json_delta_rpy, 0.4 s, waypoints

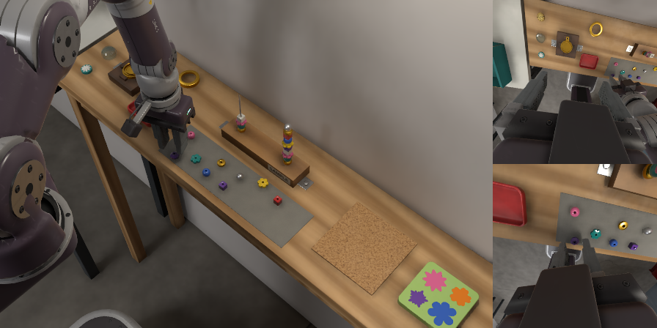R 415 -4 45, 0 -1 -100, 38 -93 1, 28. L 491 189 258, 0 0 -100, 0 -100 0, 94. Base. Camera -2 -655 976, 41 44 -80, 69 -72 -5

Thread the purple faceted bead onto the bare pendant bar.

{"right": {"position": {"x": -3.6, "y": -0.3, "z": -27.9}, "rotation": {"roll": 0.4, "pitch": -0.3, "yaw": 0.4}}, "left": {"position": {"x": -0.2, "y": -0.1, "z": 0.1}, "rotation": {"roll": 0.1, "pitch": 0.0, "yaw": 0.0}}, "base": {"forward": -0.1, "left": -0.1, "turn_left": 0.0}}
